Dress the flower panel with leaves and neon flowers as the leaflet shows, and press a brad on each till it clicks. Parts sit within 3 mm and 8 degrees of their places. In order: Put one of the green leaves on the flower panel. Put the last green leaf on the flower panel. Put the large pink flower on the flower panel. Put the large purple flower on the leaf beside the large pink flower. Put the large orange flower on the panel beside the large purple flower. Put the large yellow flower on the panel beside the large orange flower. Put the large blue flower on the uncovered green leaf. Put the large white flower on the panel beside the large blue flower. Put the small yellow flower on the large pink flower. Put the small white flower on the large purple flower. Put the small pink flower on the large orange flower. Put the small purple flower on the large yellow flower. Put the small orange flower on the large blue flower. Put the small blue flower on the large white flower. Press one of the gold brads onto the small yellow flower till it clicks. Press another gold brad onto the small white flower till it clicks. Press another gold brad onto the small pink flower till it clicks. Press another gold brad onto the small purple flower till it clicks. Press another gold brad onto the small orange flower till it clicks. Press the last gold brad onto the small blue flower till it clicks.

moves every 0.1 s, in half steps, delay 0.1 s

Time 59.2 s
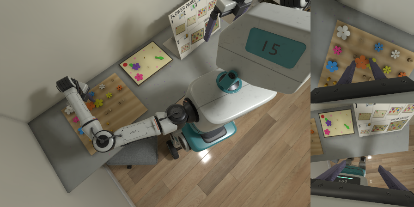C570 R567640384500600500590500543128e631607399 L399719329499600500534501594053e443663269

L577500569501522498500
Re500502500 L578500567501524498500e492496529
L578500567501524498500
L578496567500524500500
L578500567500524500500
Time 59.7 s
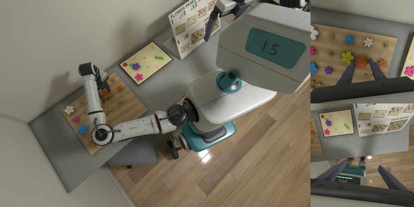C570 R567640384500600500590500543128e631608399 L422718349499600500556501583053e440663279

L578500567501522498500
L578500567501522498500
L576500567501524498500
L576500567501524498500
Re498500499 L579500566500524500500e501494570
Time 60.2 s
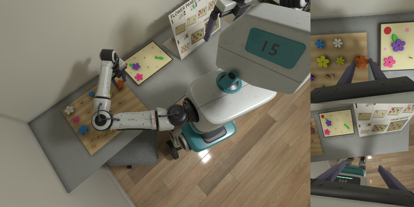C570 R567640384500600500590500543128e631608399 L441718366499600500571501570053e439664292

L579500564502524501500
L579500566503522499500
L579502566501522498500
L579502566500524500500
L579502566500524500500
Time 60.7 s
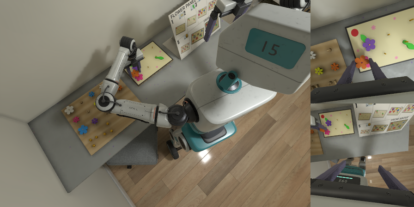C570 R567640384500600500590500543128e631608399 L463718383499600500585501553053e441663313

L570504560501524498500
L557508550503522499500
L537514535503516499500
L522516520502510501500
L510514508500506500500
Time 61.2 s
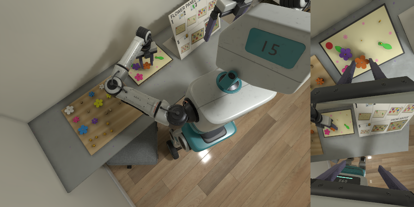C570 R567640384500600500590500543128e631608399 L480721398500600500594500534053e448664332

L504510502
hold
L498502499
hold
hold
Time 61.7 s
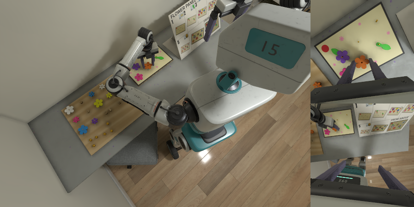C570 R567640384499600500590500543128e631608399 L481723399500600500595500532053e448665332

hold
L500502500
L500504500
L498506499
L498506499
L500506500
L500506500
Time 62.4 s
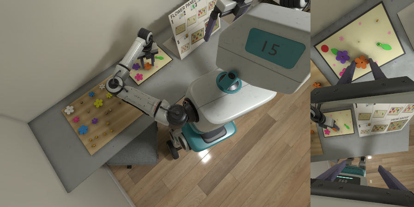C570 R567640384499600500590500543128e631608399 L481724399500600500595500532053e448665332

L500508500
L500510500
L500506500
hold
hold
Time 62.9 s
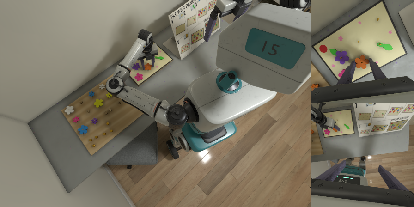C570 R567640384499600500590500543128e631608399 L481726398500600500595500532053e448666332

hold
hold
L500506500
L500512500500500500514
L500510500500500500510
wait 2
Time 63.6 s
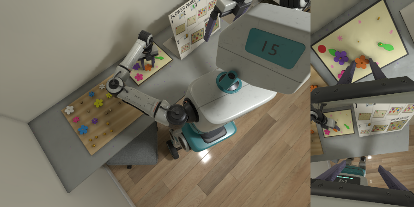C570 R567640384499600500590500543128e631608399 L481727398499600500595500532061e448667331

hold
hold
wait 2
L500480500
L497462497500498500500
L479454483500486500500
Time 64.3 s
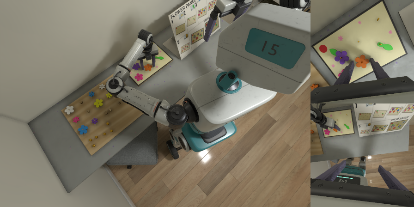C570 R567640384499600500590500543128e631608399 L481723398500600501595500533063e448665331

L456458464500474500500
L436474447500468500500
L425490436500468500500e470488418
L421498430500468500500e473494415
L422498428500468500500
